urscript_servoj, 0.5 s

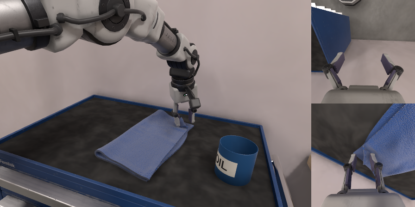R joints 109 16 42 -7 -50 -47, 773 -442 32, 27 -8 -96, -54 81 -21, 36. L joints 151 0 94 0 -57 0, 564 247 198, 0 0 -100, 0 100 0, 96. Torso joints 698. Camera 150 -551 321, 88 30 -36, 34 -94 5
servoj([1.9111, 0.2846, 0.7375, -0.1190, -0.8784, -0.8272]) # right
rq_move(159) # right
servoj([2.6337, -0.0001, 1.6382, 0.0002, -0.9929, 0.0000]) # left
rq_move(0) # left
set_torso([0.698])

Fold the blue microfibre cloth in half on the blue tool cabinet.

servoj([1.9931, 0.2840, 0.6975, -0.1630, -1.0458, -0.6037]) # right
